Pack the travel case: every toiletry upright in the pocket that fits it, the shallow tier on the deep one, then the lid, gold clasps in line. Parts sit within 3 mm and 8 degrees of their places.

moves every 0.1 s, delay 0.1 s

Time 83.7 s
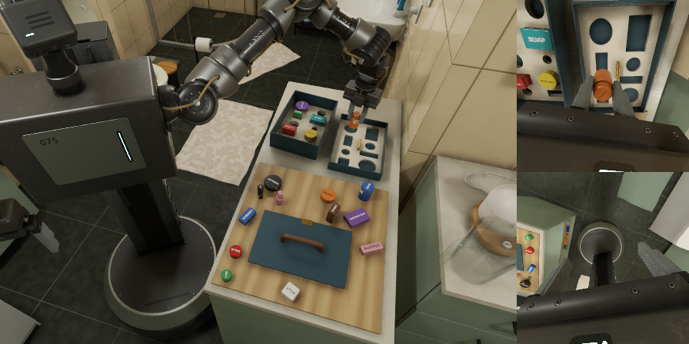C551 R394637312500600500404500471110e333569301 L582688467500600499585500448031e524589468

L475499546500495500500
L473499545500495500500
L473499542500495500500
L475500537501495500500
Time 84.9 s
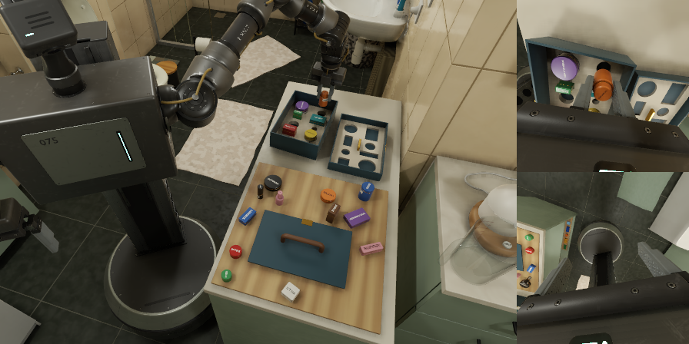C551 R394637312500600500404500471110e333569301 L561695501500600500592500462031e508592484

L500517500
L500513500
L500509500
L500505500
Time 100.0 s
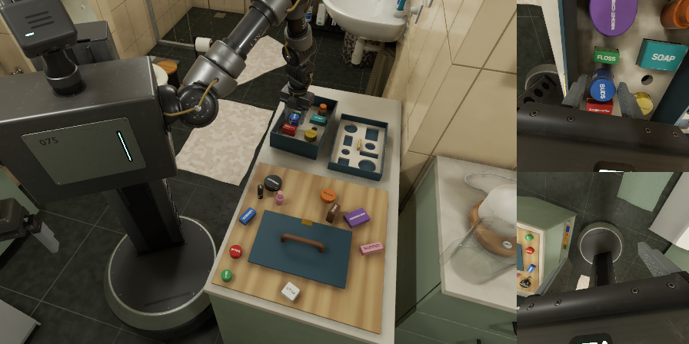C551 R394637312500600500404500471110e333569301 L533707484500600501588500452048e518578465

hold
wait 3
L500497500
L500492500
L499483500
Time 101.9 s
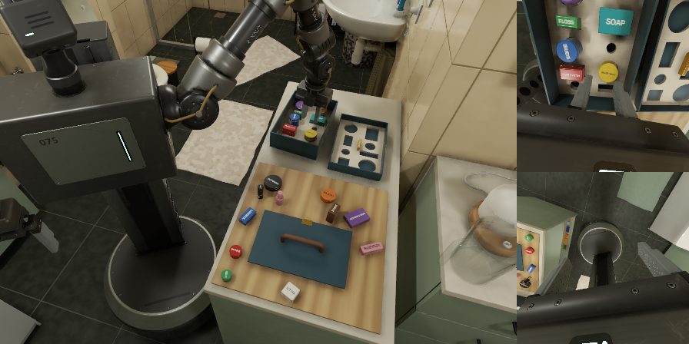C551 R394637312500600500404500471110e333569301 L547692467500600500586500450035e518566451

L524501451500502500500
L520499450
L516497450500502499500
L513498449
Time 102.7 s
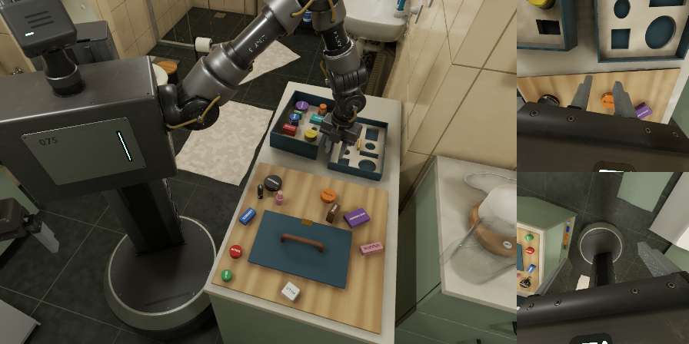C551 R394637312500600500404500471110e333569301 L561692425500600500584500446035e528566430

L502499450500502500500
L499498449
L496498450499502500500
L492499452e505504485
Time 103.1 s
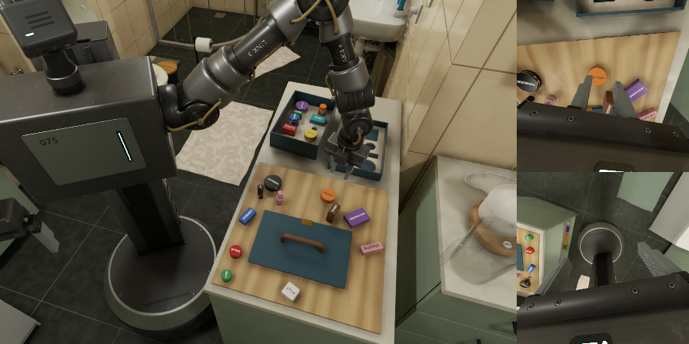C551 R394637312500600500404500471110e333569301 L561692404500600501583500444035e531567420

L490500456500502500500e506505487
L490500463e506507492
L492501472e506507496
L495503481499501500500e506507498
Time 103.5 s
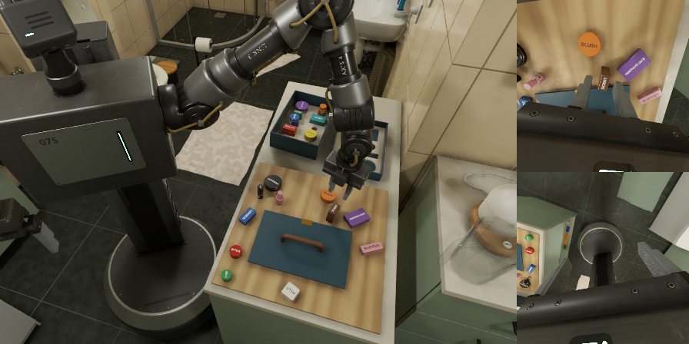C551 R394637312500600500404500471110e333569301 L558692388500600501582501442035e533569414

L497506490
L498514497
L499521500
L500525500
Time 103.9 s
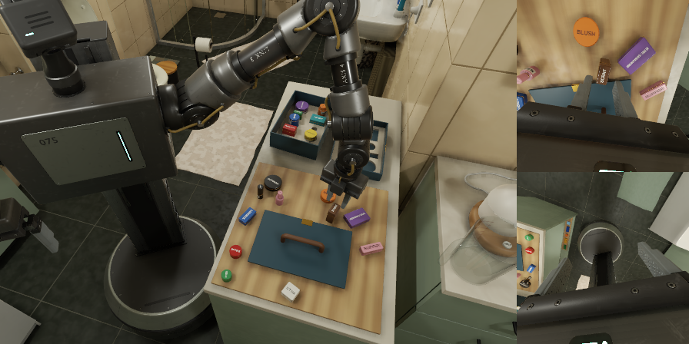C551 R394637312500600500404500471110e333569301 L556696383500600500581500442035e536572413

L501524499
L500518499
L500511500
hold
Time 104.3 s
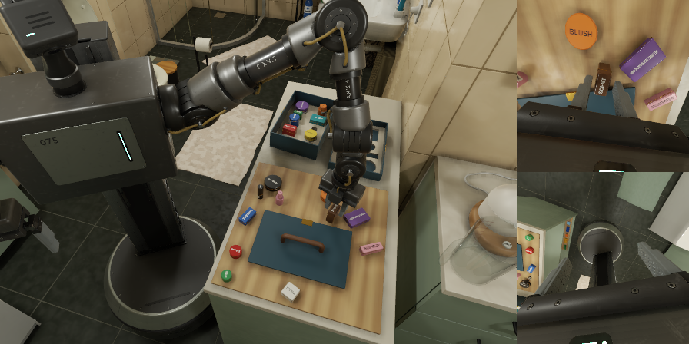C551 R394637312500600500404500471110e333569301 L556705382500600500581500442035e541580411

L500501500
hold
hold
L500500500500500500465
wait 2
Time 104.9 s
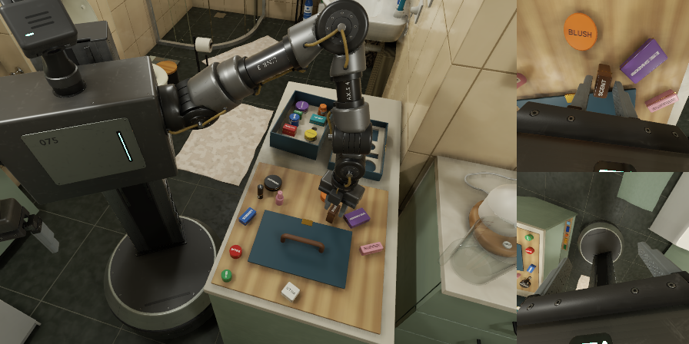C551 R394637312500600500404500471110e333569301 L556706382500600500581500442035e542581411

hold
hold
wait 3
L500498500
L500495500
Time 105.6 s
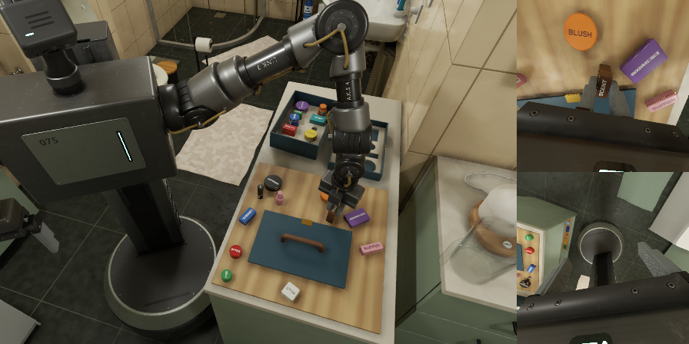C551 R394637312500600500404500471110e333569301 L556706382500600500581500442021e542581411

L500489499
L499482499
L499477500
L499475501e485479502
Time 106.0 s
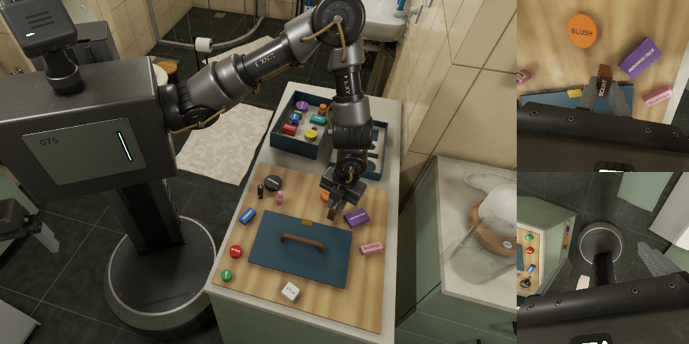C551 R394637312500600500404500471110e333569301 L556700382500600500581500442021e540578412

L499474502500501500500e484479504
L499474505500503500500e486483513
L501475511500507500500e489488524
L503478518500512500500e491493530
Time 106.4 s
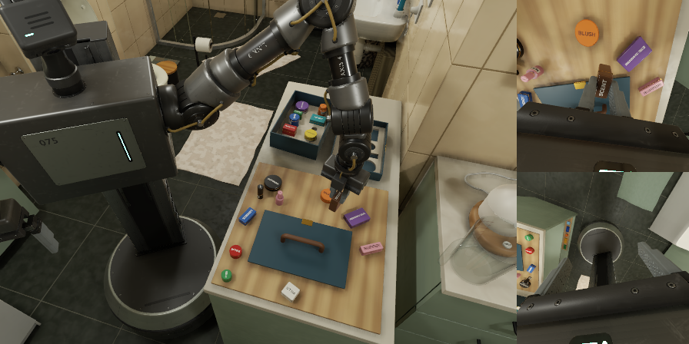C551 R394637312500600500404500471110e333569301 L556691383500600500580500440021e534570415

L504486525501516500500e493498531
L505493530501518500500e493499526
L505499536500518500500e492497523
L505501541500519500500
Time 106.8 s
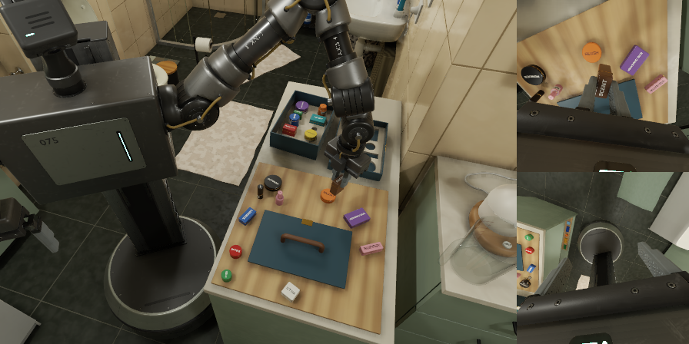C551 R394637312500600500404500471110e333569301 L558684394500600500563500423021e530568427

L501502542500519500500
L498500542501519500500
L495499541501519500500
L494499540501519500500
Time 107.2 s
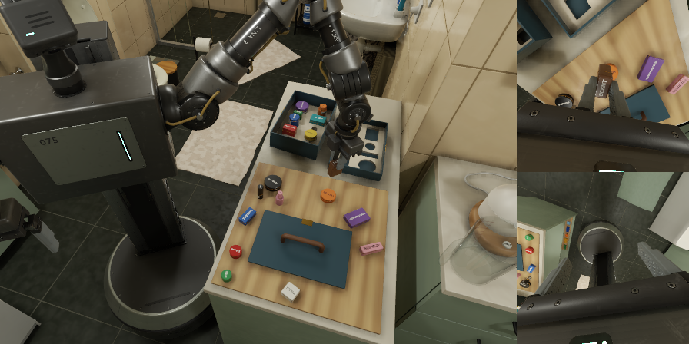C551 R394637312500600500404500471110e333569301 L558685410500600500543500410021e526566437

L493500539500519500500
L492501540500519500500
L490501539500519500500
L488501537501518500500
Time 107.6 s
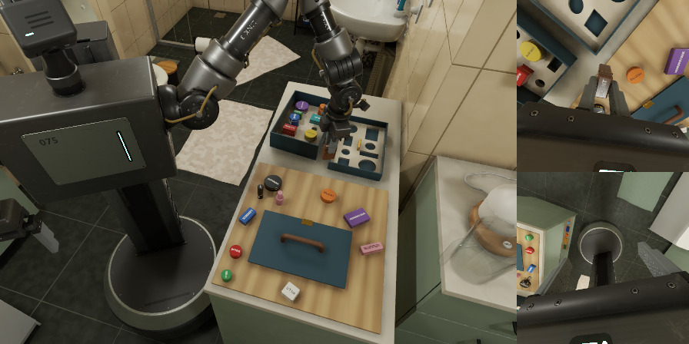C551 R394637312500600500404500471110e333569301 L555685428500600500514500401021e520564445

L485501537501518500500
L482500538500519500500
L481500536500519500500
L482499532500519500500
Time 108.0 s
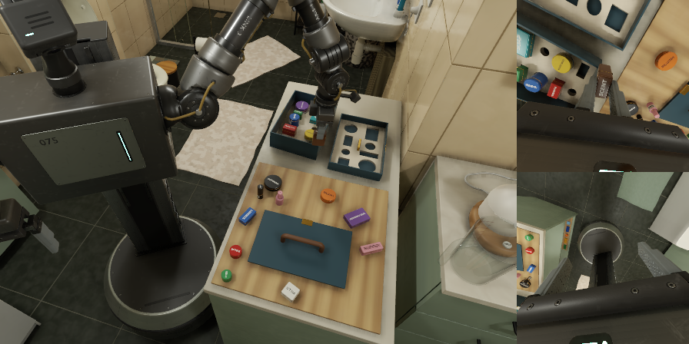C551 R394637312500600500404500471110e333569301 L548685444500600500487500401021e514563452

L485500526500517500500e488495506
L489501520500514500500e496494494
L494505512501509500500e504498493
L497510506501505500500e508504498
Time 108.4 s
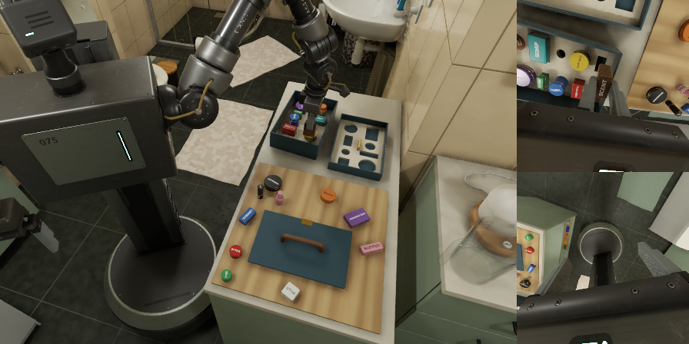C551 R394637312500600500404500471110e333569301 L543686453501600500466500406021e509561455

L499516502500503500500e513509499
L499519501e515512499
L500520500
L501519499
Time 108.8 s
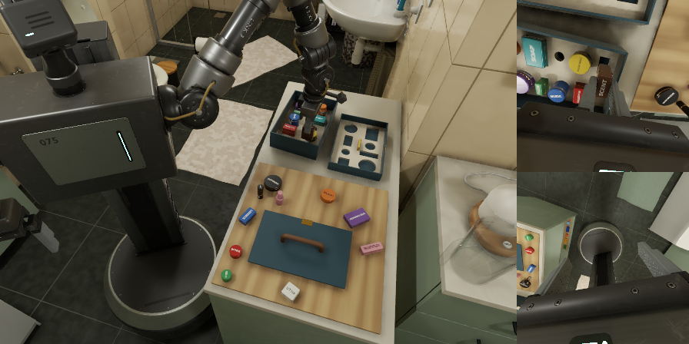C551 R394637312500600500404500471110e333569301 L542693455500600500461500408021e513564454

L501517500
L500515501
L500510501
L499505500
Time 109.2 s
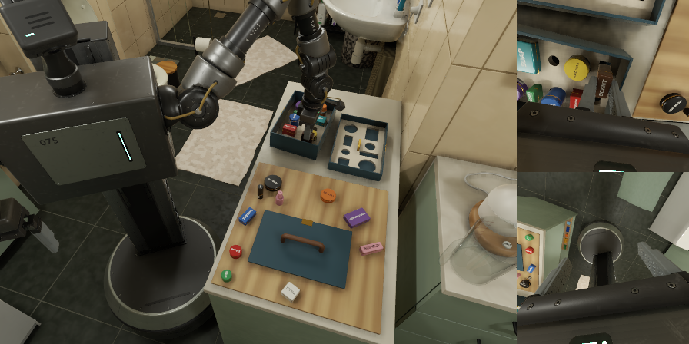C551 R394637312500600500404500471110e333569301 L542700455500600500461500408021e518570456

hold
hold
hold
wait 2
L500500499500499500500
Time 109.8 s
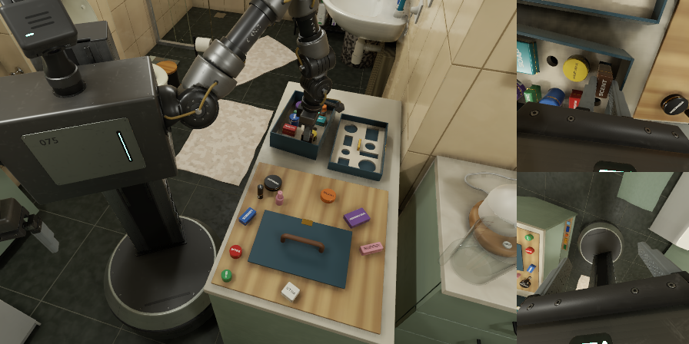C551 R394637312500600500404500471110e333569301 L542700455501600500461500408021e519571456

L501501499
L501501499
L500502499
L500503499
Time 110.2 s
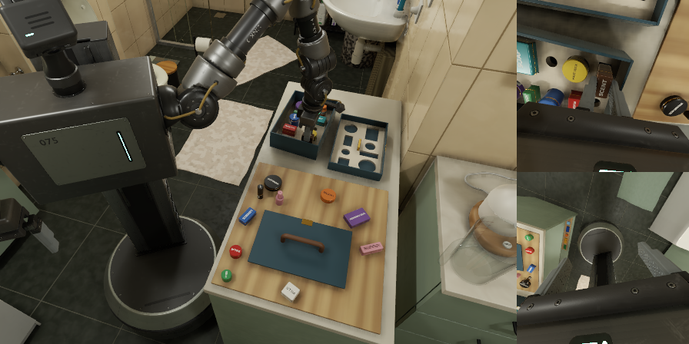C551 R394637312500600500404500471110e333569301 L543701455501600500462500407021e520571456

L500505500
L500507500
L500508500
L500508499
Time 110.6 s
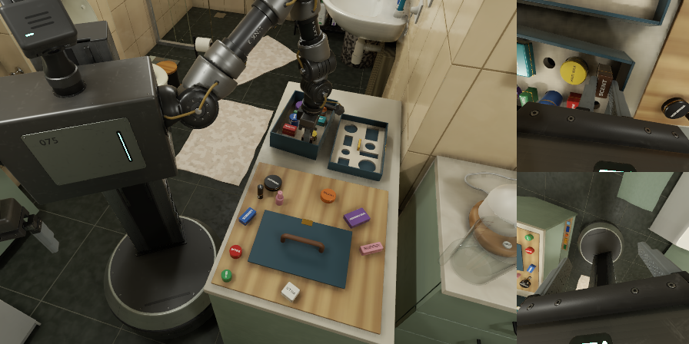C551 R394637312500600500404500471110e333569301 L542703454500600500462500407021e521573457

L500507499
L500505500
hold
hold
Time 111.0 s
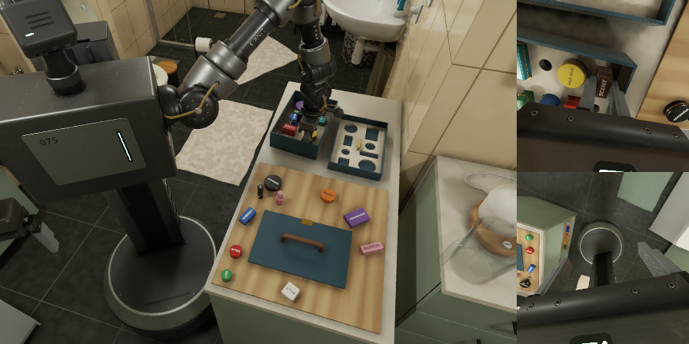C551 R394637312500600500404500471110e333569301 L542706454500600500462500407021e523575457

L500501500500500500515
L500501500500500500505
hold
hold
hold
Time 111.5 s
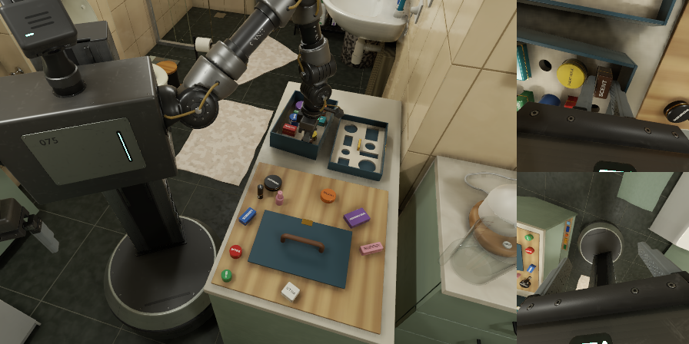C551 R394637312500600500404500471110e333569301 L543706454500600500462500407026e523576457

hold
L500499500
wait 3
L500498500
L500494500
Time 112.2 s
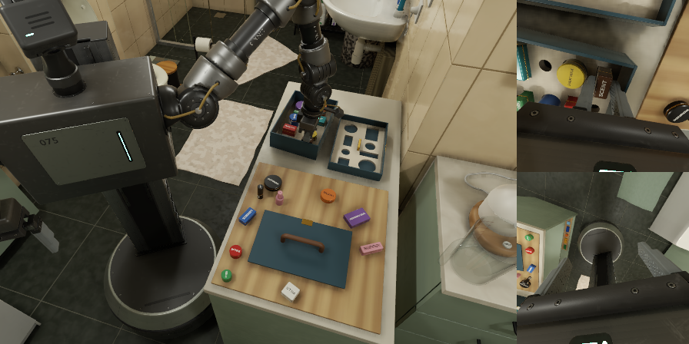C551 R394637312500600500404500471110e333569301 L543706454500600500462500407026e523576457

L500486500
L500479499
L500475500
L500476501
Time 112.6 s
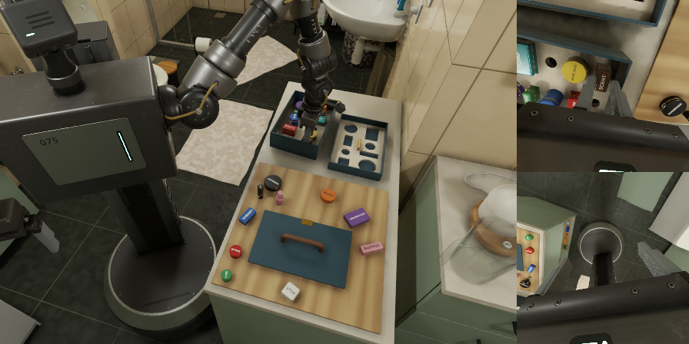C551 R394637312500600500404500471110e333569301 L543699454500600500462500407026e520571456

L502483499
L504491496500499500500
L511497491500497500500
L518498485500494500509
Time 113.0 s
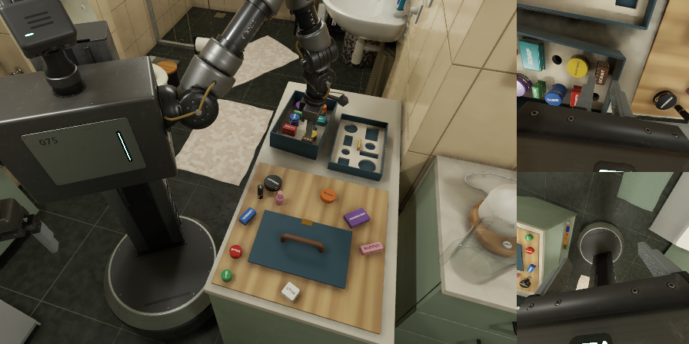C551 R394637312500600500404500471110e333569301 L544693453501600500463500407026e516566454

L525498477500493500500
L530498470500492500500
L533500463500492500500
L532501459500492500500
